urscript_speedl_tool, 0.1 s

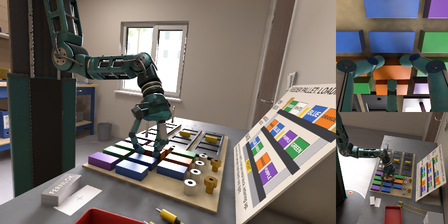R -30 198 472, 0 100 0, -63 0 78, 38, tips 0 -24 151, 21 12 151, -29 17 153. Base. Camera 235, 2 17 98, 99 -10 0

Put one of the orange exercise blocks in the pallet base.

speedl(in_tool([-0.124, 0.044, -0.117, -0.02, 0.00, 0.09]), a=5)
rq_move(216)
set_thumb([0.000, 0.013, -0.002])
set_index([-0.012, -0.001, -0.009])
set_middle([0.037, -0.018, -0.018])
set_base([0.000, 0.000, 0.00])
